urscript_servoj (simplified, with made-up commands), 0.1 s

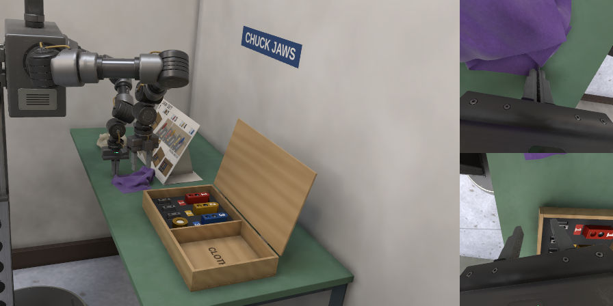R joints 98 22 -126 124 -57 -11 -99, 399 -180 171, 0 1 -100, 96 28 0, 50. L joints 72 12 -123 104 -58 -27 -92, 363 112 13, 1 -1 -100, -100 3 -1, 2. Torso joints 923. Base. Camera -34 -1774 880, 42 84 -35, 91 -40 12
right: servoj([1.7178, 0.3755, -2.2031, 2.1653, -0.9986, -0.1934, -1.7361])
right: rq_move(140)
left: servoj([1.2508, 0.2054, -2.1382, 1.8214, -1.0131, -0.4661, -1.6009])
left: rq_move(250)
set_torso([0.923])
set_base([0.000, 0.000, 0.0000])

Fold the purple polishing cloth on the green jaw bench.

left: servoj([1.2584, 0.2085, -2.1353, 1.8306, -1.0183, -0.4626, -1.5950])
left: rq_move(245)
set_base([0.000, 0.000, 0.0005])
